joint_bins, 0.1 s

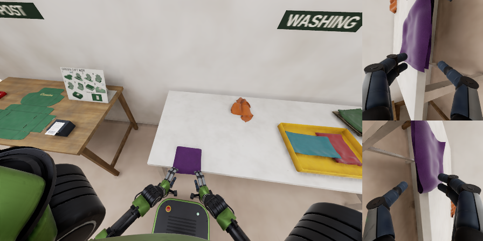R joints -41 -39 115 0 -50 23, 318 -59 11, 82 38 -43, 46 0 89, 62, tips 0 -40 146, 12 39 147, -12 39 147. L joints -34 -41 116 4 -51 15, 316 82 13, 82 -36 -44, -48 0 -88, 62, tips 0 40 146, 12 -39 147, -12 -39 147. Torso joints 642. Base. Head 8 52. Camera 104 10 861, 61 9 -79, 14 -99 0

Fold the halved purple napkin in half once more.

129 129 127 129 128 127 127 128 128 128 128 128 128 128 128 128 126 129 126 126 131 131 127 128 128 128 128 128 128 128 128 128 128 128 128 128 128 128
